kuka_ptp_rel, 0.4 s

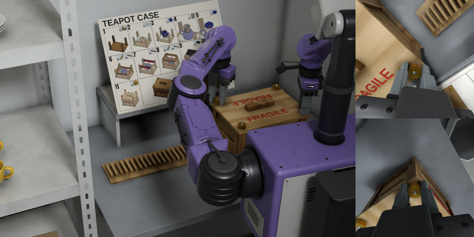R joints 154 -7 3 103 22 -59 126, 503 -200 172, 1 0 -100, -95 33 0, 24. L joints 100 4 79 44 -40 -110 -151, 632 43 174, 0 0 -100, 73 69 0, 26. Torso joints 729. Base. Camera -871 629 1133, 80 -24 -54, -28 -96 1

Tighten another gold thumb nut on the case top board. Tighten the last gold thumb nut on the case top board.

R: PTP_REL {A1 -0.50, A2 2.61, A3 1.64, A4 -0.24, A5 -3.84, A6 -0.04, A7 -7.73}
R: GRIP(39.3)
L: PTP_REL {A1 0.77, A2 -0.39, A3 -1.89, A4 -0.19, A5 1.53, A6 0.69, A7 10.17}
L: GRIP(41.0)
